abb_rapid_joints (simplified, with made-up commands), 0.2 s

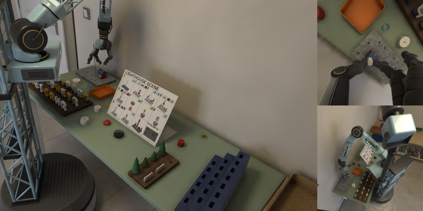R joints -25 50 34 111 -43 33 -78, 419 481 169, -7 1 -100, -96 26 7, 12, tips 0 -19 176, 30 94 176, 0 17 177, -30 95 176. Torso joints 640. Base. Camera 331 -1312 951, 24 81 -54, 97 -24 8
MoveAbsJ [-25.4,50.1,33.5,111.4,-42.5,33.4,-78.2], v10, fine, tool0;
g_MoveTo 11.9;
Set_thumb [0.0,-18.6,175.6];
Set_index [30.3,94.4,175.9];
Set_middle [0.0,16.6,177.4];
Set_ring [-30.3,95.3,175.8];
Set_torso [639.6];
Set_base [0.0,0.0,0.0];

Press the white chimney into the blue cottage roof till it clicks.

MoveAbsJ [-28.4,53.7,33.1,107.2,-44.3,34.2,-79.7], v300, fine, tool0;
g_MoveTo 0.0;
Set_thumb [0.0,-6.1,170.5];
Set_index [30.3,94.8,175.7];
Set_middle [0.0,-2.7,168.9];
Set_ring [-30.3,94.9,176.0];
Set_base [0.1,0.0,0.0];
